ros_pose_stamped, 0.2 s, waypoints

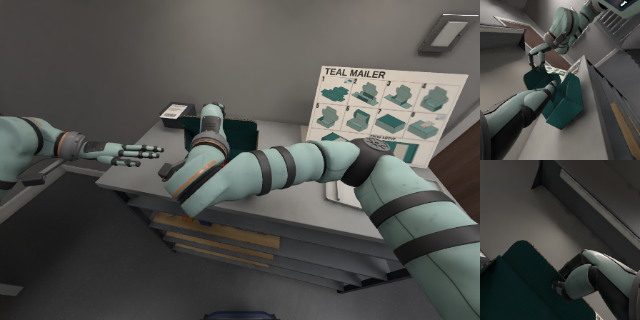R 543 57 1057, 81 -6 -59, 58 -4 81, 0, tips 12 36 102, 15 46 105, 1 45 106. L 489 278 944, 9 -35 -93, -23 90 -36, 24, tips 47 -87 62, 22 -119 83, 3 -128 86. Base. Head 0 31. Camera 209 3 1268, 70 0 -71, 0 -100 0
right_pose: {position: {x: 0.5434, y: 0.0567, z: 1.0575}, orientation: {x: 0.652, y: 0.606, z: 0.310, w: 0.333}}
right_gripper: {position: 0.0000}
right_thumb: {thumb_x: 0.0118, thumb_y: 0.0365, thumb_z: 0.1023}
right_index: {index_x: 0.0150, index_y: 0.0459, index_z: 0.1049}
right_middle: {middle_x: 0.0012, middle_y: 0.0450, middle_z: 0.1064}
left_pose: {position: {x: 0.4894, y: 0.2780, z: 0.9438}, orientation: {x: -0.123, y: 0.975, z: -0.181, w: 0.026}}
left_gripper: {position: 0.0242}
left_thumb: {thumb_x: 0.0472, thumb_y: -0.0871, thumb_z: 0.0621}
left_index: {index_x: 0.0225, index_y: -0.1195, index_z: 0.0830}
left_middle: {middle_x: 0.0031, middle_y: -0.1283, middle_z: 0.0863}
base: {forward: 0.0000, left: 0.0000, turn_left: 0.000}
head: {pan: -0.001, tilt: 0.549}

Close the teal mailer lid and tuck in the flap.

right_pose: {position: {x: 0.5454, y: 0.0552, z: 1.0539}, orientation: {x: 0.653, y: 0.607, z: 0.308, w: 0.332}}
right_thumb: {thumb_x: 0.0157, thumb_y: 0.0558, thumb_z: 0.0926}
right_index: {index_x: 0.0166, index_y: 0.0288, index_z: 0.0966}
right_middle: {middle_x: 0.0041, middle_y: 0.0328, middle_z: 0.1001}
left_pose: {position: {x: 0.5094, y: 0.2579, z: 0.9338}, orientation: {x: -0.069, y: 0.991, z: -0.114, w: 0.010}}
left_gripper: {position: 0.0250}
left_thumb: {thumb_x: 0.0475, thumb_y: -0.0870, thumb_z: 0.0618}
left_index: {index_x: 0.0224, index_y: -0.1203, index_z: 0.0809}
left_middle: {middle_x: 0.0032, middle_y: -0.1284, middle_z: 0.0862}
base: {forward: 0.0002, left: 0.0000, turn_left: 0.000}
head: {pan: -0.003, tilt: 0.549}
